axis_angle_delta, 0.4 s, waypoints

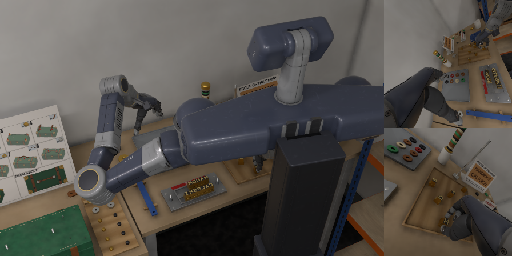R 376 -97 837, 0 0 -100, 100 -4 0, 10, tips 15 29 125, 15 65 126, 6 43 74, -10 40 66, -22 39 59. L 403 301 1106, 0 0 -100, -63 78 0, 96, tips 15 12 123, 21 -106 124, 4 -106 125, -13 -107 122, -28 -104 102. Base. Camera -804 438 2147, 73 -17 -66, -23 -97 0

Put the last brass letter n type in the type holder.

right position: 0.0 0.0 0.0; gripper: 0.0; thumb: 0.0 0.7 -0.1; index: 0.0 -0.9 -0.1; middle: 0.0 0.0 0.0; little: 0.0 0.0 0.0
base: 0.0 0.0 0.0
